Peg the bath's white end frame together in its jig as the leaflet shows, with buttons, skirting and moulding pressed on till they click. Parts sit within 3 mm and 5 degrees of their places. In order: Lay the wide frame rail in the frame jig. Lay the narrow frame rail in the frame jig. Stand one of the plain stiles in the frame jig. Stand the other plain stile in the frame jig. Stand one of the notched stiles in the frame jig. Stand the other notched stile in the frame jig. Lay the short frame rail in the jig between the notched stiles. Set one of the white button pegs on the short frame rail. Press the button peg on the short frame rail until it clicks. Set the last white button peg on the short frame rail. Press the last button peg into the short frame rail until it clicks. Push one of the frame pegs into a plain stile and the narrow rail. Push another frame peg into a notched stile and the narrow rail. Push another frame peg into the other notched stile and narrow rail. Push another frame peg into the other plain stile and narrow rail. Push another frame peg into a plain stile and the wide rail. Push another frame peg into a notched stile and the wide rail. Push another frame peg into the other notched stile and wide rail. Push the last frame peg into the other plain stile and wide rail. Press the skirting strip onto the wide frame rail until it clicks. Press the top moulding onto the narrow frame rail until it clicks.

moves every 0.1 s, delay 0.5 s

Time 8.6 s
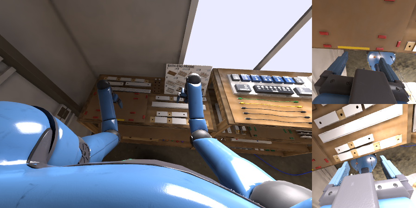C557 R553672364500600500598500480094e556637288 L421686365500600500598500481094e442647290 E512557

hold
L504501493
L510504484501500500500
L515507473502500501500
L518507465
L521507460501500501500
R500499499 L522507459501500501500
L523506458501500501500
L523504458500500501500
L523502457
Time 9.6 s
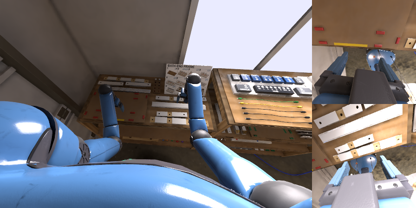C557 R553672364500600500598500480094e556637288 L427689354499600502598501481094e446651278 E512557

L523501456499500501500
L522500456
L520499456499500500500
L518499455498500500500
L515498454
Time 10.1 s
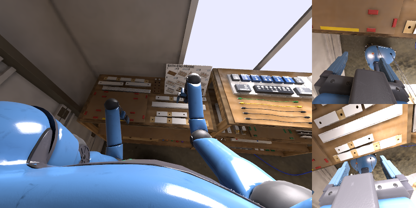C557 R553672364500600500598500480094e556637288 L440691331497600503598504481094e452654252 E512557

L512498453499500499500
L510498453499500498500
L508500455499500498500
L506502460499500498500
L504504468499500497500
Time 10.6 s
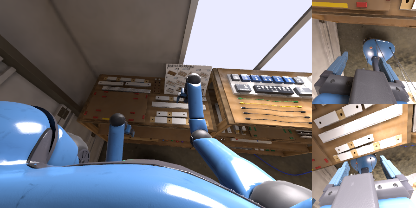C557 R553672364500600500598500480094e556637288 L451690306495600502598505481094e450649227 E512557

L502507476
L501506485
hold
L500500500500500499500
hold
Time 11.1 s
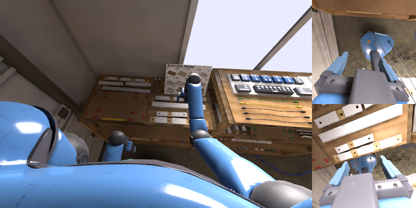C557 R553672364500600500598500480094e556637288 L455691284499600500598501481094e444637205 E512557

hold
hold
B502502501
B507506503
B514512506
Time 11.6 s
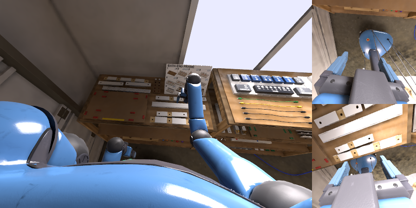C557 R553672364500600500598500480094e556637288 L455693280500600500598500481094e443634200 E512557

B521518508
B526523511
B531527513
B534530514
B535531515
B535532515
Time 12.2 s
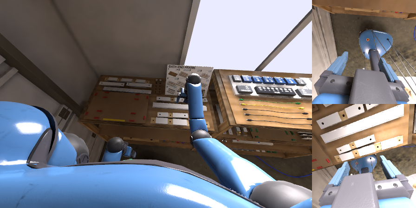C557 R553672365500600500598500480094e554637291 L455692281500600501598500481094e441634204 E512557

B535531515
B533528514
B529525512
B523521510
B518516508
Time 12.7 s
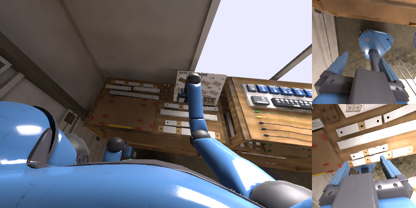C557 R553672364500600500598500481094e554637290 L455693280500600500598500481094e442634202 E512557

B511510505
B505504502
hold
hold
hold
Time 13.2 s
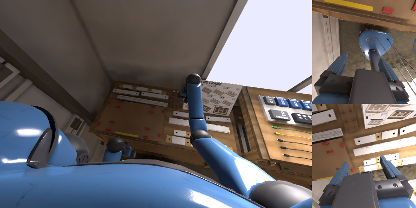C557 R554673363500600499598500480094e556637287 L456693279500600500598500481094e443634200 E512557

hold
hold
hold
hold
hold
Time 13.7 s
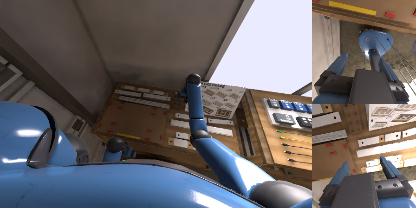C557 R553672364500600500598500480094e555637288 L455692280500600500598500481094e443634201 E512557

hold
R506506491503494500471
R511513484506488499500
R513516479507485499500
R514516477507484499500
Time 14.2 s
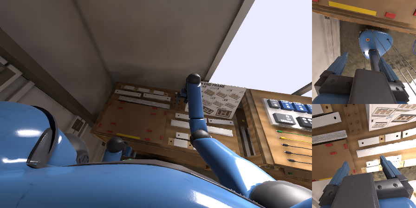C557 R554672364500600500598500480094e556637287 L455693280500600500598500481094e443634200 E512557

R514516476507484500500
R513516476507484501500
R513516477508485501500
R512517477508485501500
R512517476507484502500
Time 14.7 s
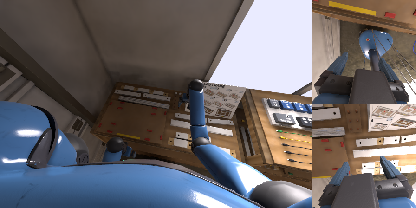C557 R558678357500600509600500499081e558645274 L455693280500600500598500481094e443634200 E512557

R513517476507484502500
R513516476507484502500
R512516475506484503500
R512516475506484504500
R511516475506484504500
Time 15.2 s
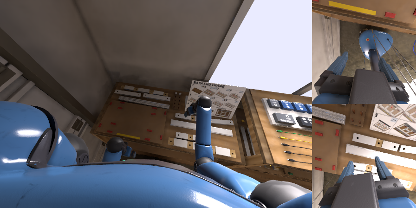C557 R565687344493597522596500529065e560652253 L455693280500600500598500481094e443634201 E512557

R511516476506484504500
R511517476506484504500
R511516475506484505500
R511515474505484505500
R511516474504484505500
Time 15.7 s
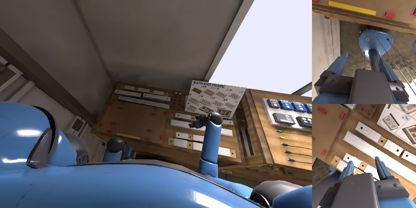C557 R572696331479593530582500557065e558654237 L455693280500600500598500481094e443634201 E512557

R511516474504484506500
R511516475504484506500
R511517475503484506500
R510517475503484506500
R510516477503484507500
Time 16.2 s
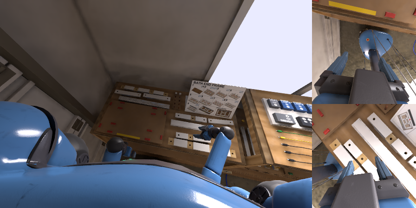C557 R579705317461587531561500579065e556654233 L455693280500600500598500481094e443634201 E512557

R508516481502485506500
R506515486501487505500
R503509492500492503500
R501503498
hold
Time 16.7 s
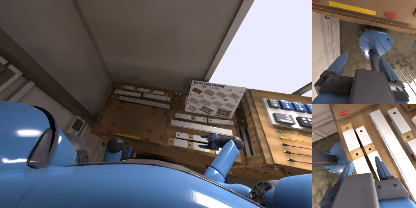C557 R584714303442578522535499594065e561654238 L455693280500600500598500481094e443634201 E512557

hold
hold
hold
R501509502500499500500
R502517503499498499500
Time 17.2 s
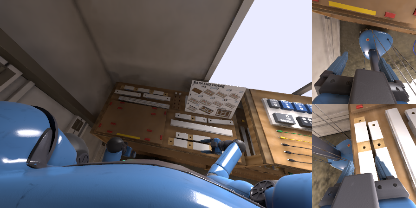C557 R587719298434574514520500598065e565653242 L455693280500600500598500481094e443634201 E512557

R502516502
R501511501500500500500
R500509500
R500510499
R499510499
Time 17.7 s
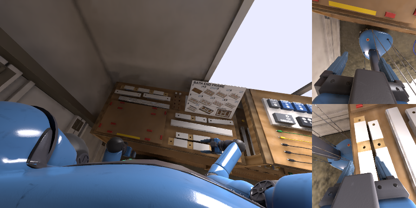C557 R587722298434574513519500598065e567653244 L455693280500600500598500481094e443634201 E512557

R499509500500500500460
R500506501500500499460
R500502501500500499460
R500500500500500500460
R500500500500500500490
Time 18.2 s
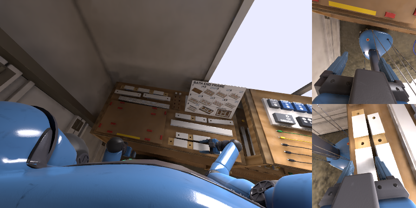C557 R587728299434574512518500598065e569652245 L455693280500600500598500481094e443634201 E512557

R500500500500500500490
R500500500500500500490
hold
hold
hold
R499487500
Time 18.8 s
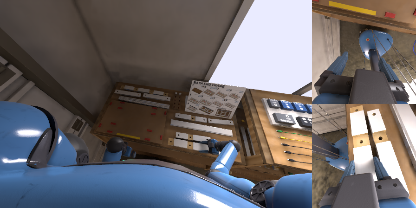C557 R587731299435575512518500598056e570652246 L455693280500600500598500481094e443634201 E512557

R496474502
R481472507
R464477512500499501500
R455485516
R453493519501499501500
R452499519501498501500
R451501519
R451501518500499501500
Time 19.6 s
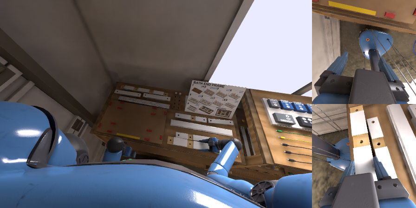C557 R581721301435575512518500598056e562653241 L455692280500600500598500481094e443634201 E512557

R451500517500499501500
R451499518501499501500
R451499520501499501500
R450500521500498501500
R449501520
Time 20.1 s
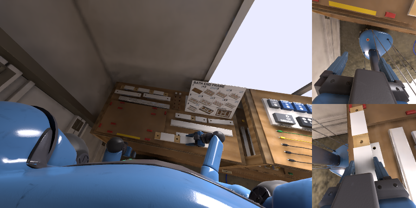C557 R555719311435575510516500599056e558654236 L455693280500600500598500481094e443634201 E512557

R451500519
R454500518501499500500
R453500518
R452499519500499501500
R451498519500499501500
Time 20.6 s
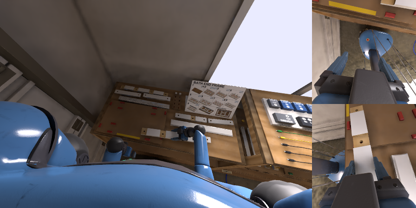C557 R527720321434575508513500599056e558654240 L455693280500600500598500481094e443634201 E512557

R451498517500499500500
R450498514
R450497512
R449496508
R448495504500501501500
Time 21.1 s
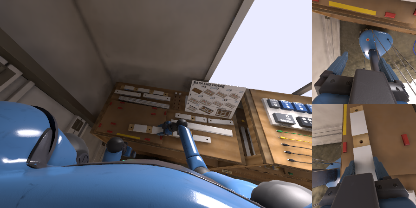C557 R501720330434575507511500599056e554652253 L455693280500600500598500481094e443634201 E512557

R449495499500502501500
R450494495501503500500
R453495492501503500500
R458496491500503500500
R468500492500503500500
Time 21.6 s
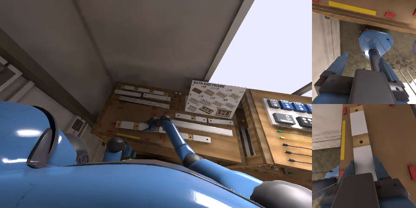C557 R473720336434575507511500599056e543648264 L455693280500600500598500481094e443634200 E512557

R477502494501503500500
R489502497
hold
R500499500500500501500
hold
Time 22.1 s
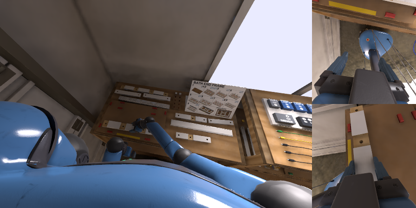C557 R447718332435575511517500599056e531644267 L455693280500600500598500481094e443634201 E512557

hold
hold
hold
hold
hold
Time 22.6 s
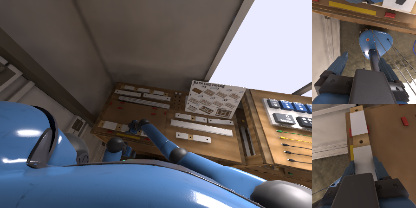C557 R443719330434574513519500598056e530643268 L455693280500600500598500481094e443634201 E512557

hold
R498504499495500502500
R496510497491499503500
R498510498493499503500
R501507499496500501500
R503503499
R504501499
R504501499500500499500
